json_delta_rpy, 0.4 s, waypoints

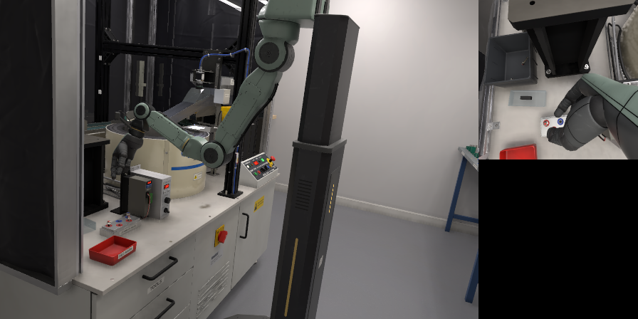R 600 161 221, -35 62 -70, 73 -29 -62, 11, tips 19 35 149, 21 78 150, 8 53 89, -13 48 79. Base. Camera -388 1190 638, 41 -88 -23, -89 -44 10

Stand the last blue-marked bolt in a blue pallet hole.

{"arm": {"position": {"x": 13.3, "y": -26.9, "z": 20.0}, "rotation": {"roll": 12.8, "pitch": -5.1, "yaw": 20.6}, "thumb": {"thumb_x": -0.2, "thumb_y": 0.0, "thumb_z": 0.0}, "index": {"index_x": 0.5, "index_y": 0.1, "index_z": 0.5}, "middle": {"middle_x": -0.1, "middle_y": 0.1, "middle_z": -0.4}, "ring": {"ring_x": 0.0, "ring_y": 0.0, "ring_z": 0.1}}}
